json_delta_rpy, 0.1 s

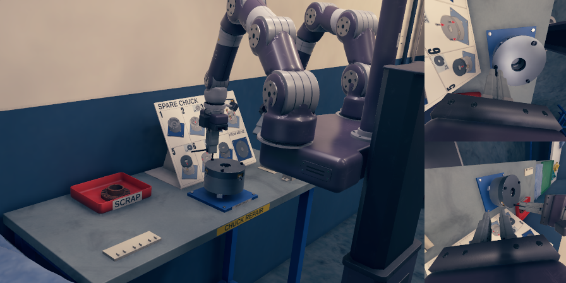R 390 -162 181, -2 71 -71, -1 71 71, 21. L 439 22 150, 0 0 -100, -97 24 0, 4. Base. Camera -486 1050 616, 64 -71 -30, -73 -68 7

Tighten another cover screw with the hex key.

{"left": {"position": {"x": 0.2, "y": 0.4, "z": -0.6}, "grip": 0.00}}
